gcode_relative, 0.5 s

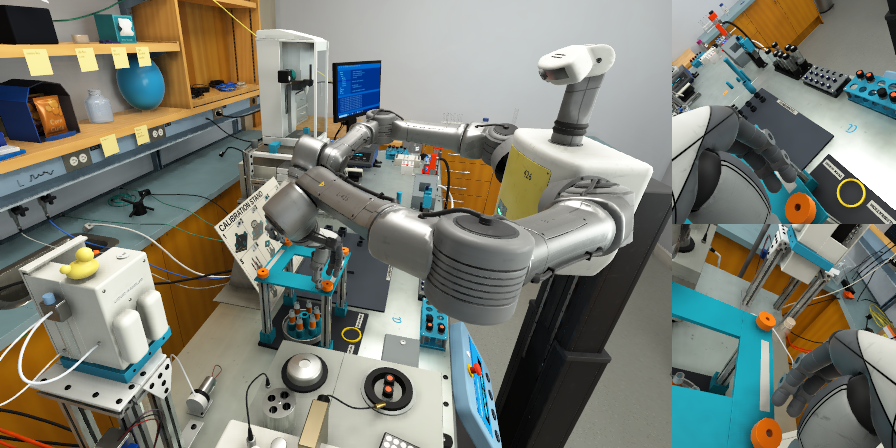R 699 -23 251, 0 0 -100, 58 81 0, 40, tips 14 23 134, 26 79 135, 6 79 135, -11 44 71. L 576 167 251, 0 0 -100, 43 90 0, 40, tips 14 -23 134, 25 -78 135, 7 -79 135, -11 -43 71. Base. Camera 528 829 731, 4 -89 -46, -100 -6 3

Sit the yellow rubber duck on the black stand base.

T1 G91 G1 X-0.7 Y0.7 Z30.0 A0.0 B0.0 C0.0 S39.6
T2 G91 G1 X0.2 Y-0.2 Z30.0
